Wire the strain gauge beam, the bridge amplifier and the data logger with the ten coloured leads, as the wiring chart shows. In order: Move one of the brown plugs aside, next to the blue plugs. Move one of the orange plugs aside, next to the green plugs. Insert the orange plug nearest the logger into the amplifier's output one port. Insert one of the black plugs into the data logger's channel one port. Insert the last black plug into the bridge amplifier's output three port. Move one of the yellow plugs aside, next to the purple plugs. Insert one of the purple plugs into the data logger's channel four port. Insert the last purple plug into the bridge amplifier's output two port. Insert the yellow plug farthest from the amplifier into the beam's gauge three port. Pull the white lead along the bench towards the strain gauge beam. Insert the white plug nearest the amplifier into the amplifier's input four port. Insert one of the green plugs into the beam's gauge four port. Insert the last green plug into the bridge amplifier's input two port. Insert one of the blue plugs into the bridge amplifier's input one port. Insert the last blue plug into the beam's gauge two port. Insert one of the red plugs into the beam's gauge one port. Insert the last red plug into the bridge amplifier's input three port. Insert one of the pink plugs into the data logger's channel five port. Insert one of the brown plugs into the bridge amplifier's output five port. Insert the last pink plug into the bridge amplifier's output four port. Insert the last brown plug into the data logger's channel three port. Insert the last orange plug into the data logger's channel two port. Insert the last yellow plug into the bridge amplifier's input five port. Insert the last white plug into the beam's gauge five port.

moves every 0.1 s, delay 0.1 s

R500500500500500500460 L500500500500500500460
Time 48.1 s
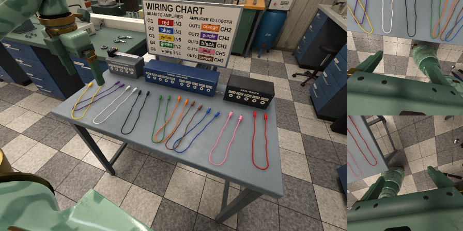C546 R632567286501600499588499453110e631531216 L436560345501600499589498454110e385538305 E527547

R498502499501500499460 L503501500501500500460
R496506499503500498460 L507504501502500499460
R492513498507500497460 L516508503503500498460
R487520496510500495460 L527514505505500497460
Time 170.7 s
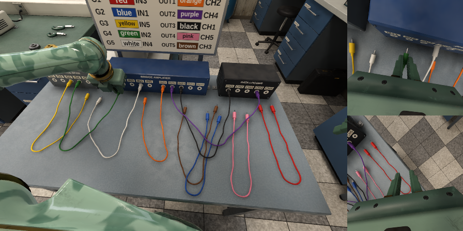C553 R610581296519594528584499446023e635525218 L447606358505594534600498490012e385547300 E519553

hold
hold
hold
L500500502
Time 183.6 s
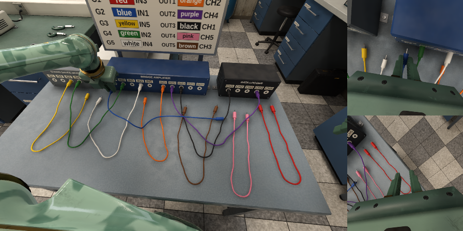C553 R610581296519594528584499446023e635525218 L438606360504595530600499491012e383545298 E519553

L500500511
L501499513501500500500
L501498515
L501500516
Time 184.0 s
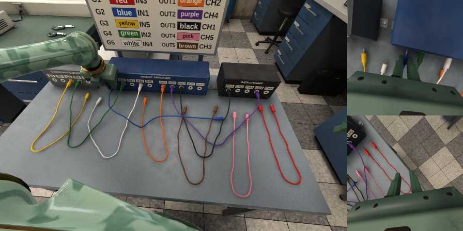C553 R610581296519594528584499446023e635525218 L438606364504595530600498491012e384545300 E519553

L501499511
hold
L500499502
L500499499
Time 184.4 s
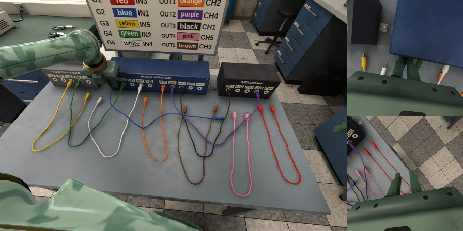C553 R610581296519594528584499446023e635525218 L438606368504595529600499491012e386546302 E519553

L500499498
hold
hold
hold
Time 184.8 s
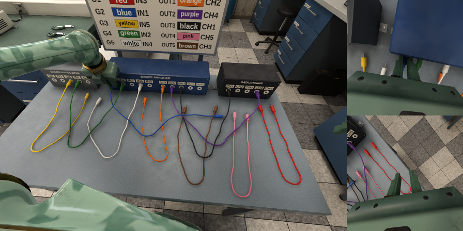C553 R610581296519594528584499446023e635525218 L438606367504595531600499491012e385546300 E519553

L501499499500500500515
L500499498500500500511
hold
hold
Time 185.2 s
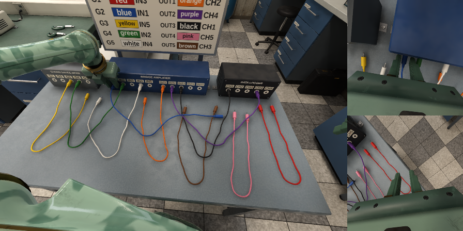C553 R610581296519594528584499446023e635525218 L438606367504595531600499491023e385546301 E519553

L500497499
L500491498
L502483495500502500500
L505476491500504500500
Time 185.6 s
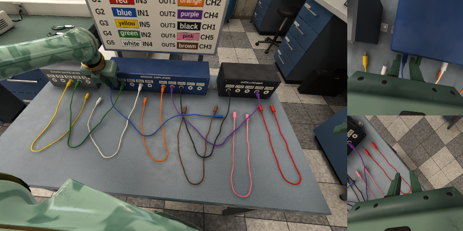C553 R610581296519594528584499446023e635525218 L438603366504595531600499491023e385545300 E519553

L514476489500508500500
L526482489500512500500
L537489488500516500500
L542492487500518500500e513499514
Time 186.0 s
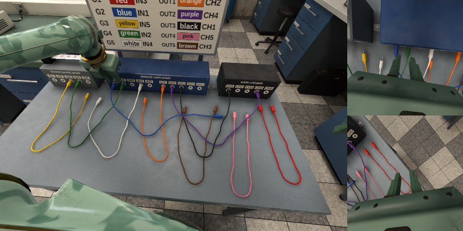C553 R610581296519594528584499446023e635525218 L446595362508595531597499477023e385543300 E519553

L544492486500519500500
L544490485500519499500
L545491485500518499500
L546493486500519499500
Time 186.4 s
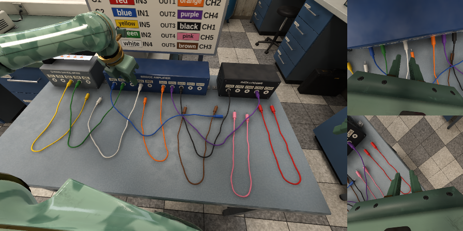C553 R610581296519594528584499446023e635525218 L464591356517595527587498451023e391543307 E519553

L546496487500519500500
L546498487500518500500
L545500487501518499500
L545502487501519499500
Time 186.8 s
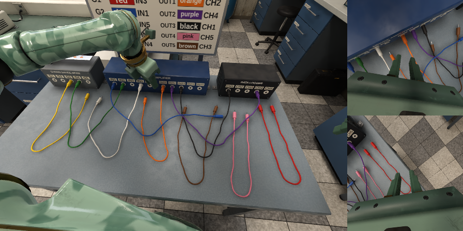C553 R610581296519594528584499446023e635525218 L484590350524595521570499429023e402545315 E519553

L545503486500519499500
L545503486500518499500
L544503486500518499500
L543504485500519499500
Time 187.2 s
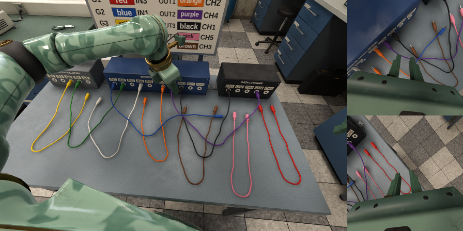C553 R610581296519594528584499446023e635525218 L503592345529594514548498412023e416548321 E519553

L542505486500519499500
L543506487500519499500
L543507488501518499500
L541508489501517499500
